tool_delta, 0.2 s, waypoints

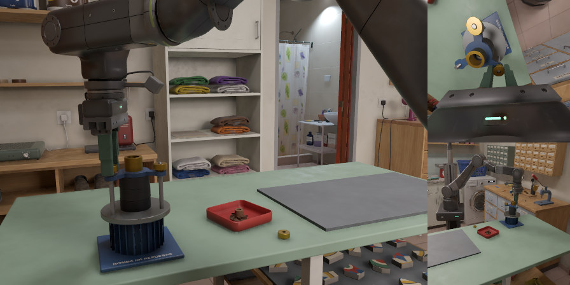R -188 141 630, 0 100 0, -1 0 -100, 24. Camera 318, 0 16 99, 100 1 0

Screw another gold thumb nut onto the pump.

R500500500500500518496
